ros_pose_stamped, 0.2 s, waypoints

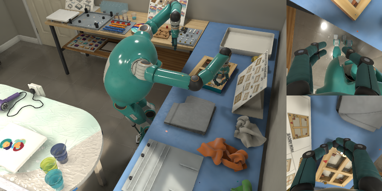R 573 -176 941, -1 -1 -100, -99 11 1, 7, tips 0 -12 145, 12 12 146, -12 13 147. L 293 137 1052, 0 1 -100, -1 -100 -1, 40, tips 0 29 146, 12 -28 147, -12 -28 147. Base. Camera 151 -1478 2027, -6 74 -67, 100 2 -7
right_pose: {position: {x: 0.5730, y: -0.1762, z: 0.9410}, orientation: {x: 0.669, y: -0.744, z: 0.001, w: 0.007}}
right_gripper: {position: 0.0072}
right_thumb: {thumb_x: 0.0000, thumb_y: -0.0119, thumb_z: 0.1452}
right_index: {index_x: 0.0115, index_y: 0.0117, index_z: 0.1462}
right_middle: {middle_x: -0.0115, middle_y: 0.0130, middle_z: 0.1466}
left_pose: {position: {x: 0.2934, y: 0.1374, z: 1.0522}, orientation: {x: -1.000, y: 0.003, z: -0.002, w: 0.003}}
left_gripper: {position: 0.0399}
left_thumb: {thumb_x: 0.0000, thumb_y: 0.0291, thumb_z: 0.1457}
left_index: {index_x: 0.0115, index_y: -0.0279, index_z: 0.1466}
left_middle: {middle_x: -0.0115, middle_y: -0.0279, middle_z: 0.1466}
base: {forward: 0.0000, left: 0.0000, turn_left: 0.000}

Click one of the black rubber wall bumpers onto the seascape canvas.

right_pose: {position: {x: 0.5763, y: -0.1691, z: 0.9391}, orientation: {x: 0.674, y: -0.739, z: 0.001, w: 0.007}}
right_gripper: {position: 0.0000}
right_thumb: {thumb_x: 0.0000, thumb_y: -0.0017, thumb_z: 0.1407}
right_index: {index_x: 0.0115, index_y: 0.0038, index_z: 0.1431}
right_middle: {middle_x: -0.0115, middle_y: 0.0031, middle_z: 0.1427}
left_pose: {position: {x: 0.2934, y: 0.1375, z: 1.0522}, orientation: {x: -1.000, y: 0.004, z: -0.002, w: 0.003}}
left_gripper: {position: 0.0404}
left_thumb: {thumb_x: 0.0000, thumb_y: 0.0290, thumb_z: 0.1457}
left_index: {index_x: 0.0115, index_y: -0.0276, index_z: 0.1470}
left_middle: {middle_x: -0.0115, middle_y: -0.0276, middle_z: 0.1470}
base: {forward: -0.0001, left: 0.0000, turn_left: 0.000}
